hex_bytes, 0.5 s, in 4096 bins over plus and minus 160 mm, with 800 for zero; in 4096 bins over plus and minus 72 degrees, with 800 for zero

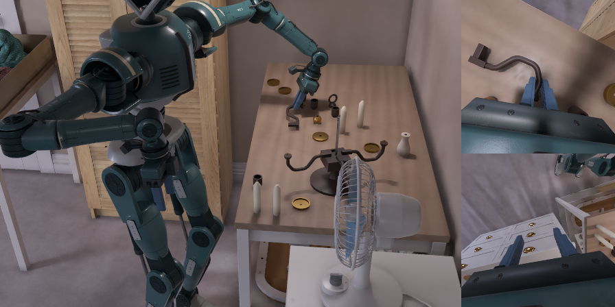R -190 868 1152, 8 100 -2, 22 1 98, 60. L 219 1087 2017, -40 91 -9, -10 5 99, 13. Base. Camera 1940, -2 54 84, 100 3 0

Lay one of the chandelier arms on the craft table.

80080080080080080073B7B080B89F800800800EFF800800800
